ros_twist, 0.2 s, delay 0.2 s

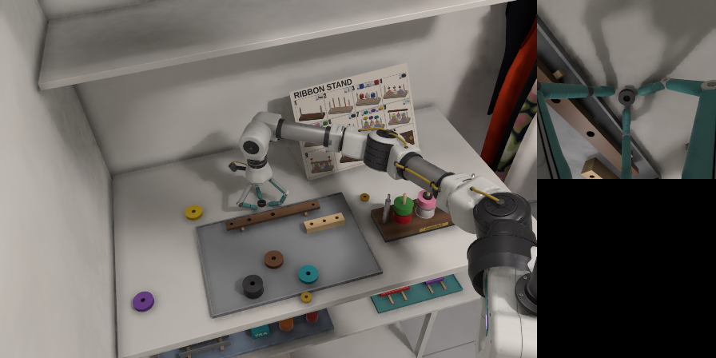R 687 -433 -20, 0 0 -100, -48 -88 0, 42, tips 0 -27 168, 24 14 167, -23 13 168. Base. Camera 294 539 1133, 25 -67 -70, -96 -29 -7

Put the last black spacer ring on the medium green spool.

twist: {linear: {x: 0.006, y: -0.003, z: -0.005}, angular: {x: 0.00, y: 0.00, z: 0.00}}
gripper: {position: 0.032}
thumb: {thumb_x: 0.000, thumb_y: 0.013, thumb_z: 0.000}
index: {index_x: -0.010, index_y: -0.005, index_z: 0.000}
middle: {middle_x: 0.010, middle_y: -0.007, middle_z: 0.000}
cmd_vel: {linear: {x: 0.000, y: 0.000}, angular: {z: 0.00}}
